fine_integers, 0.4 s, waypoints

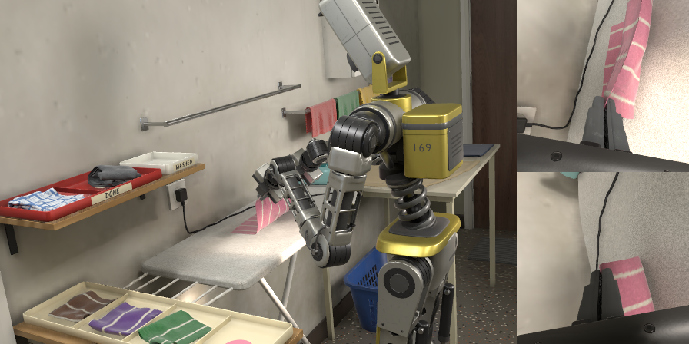R 467 -194 1005, 69 -43 -58, -65 0 -76, 2. L 467 17 1009, 68 -45 -58, -65 -1 -76, 2. Base. Camera -522 1469 1513, 55 -80 -24, -83 -54 -10
46719,-19441,100534,-16082,19915,-12439,158,46685,1674,100894,-16129,19934,-12661,173,0,0,0

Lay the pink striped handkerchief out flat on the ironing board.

40560,-19637,93969,-16391,20077,-12253,0,40460,1734,94165,-16415,20104,-12496,108,10,-6,-4
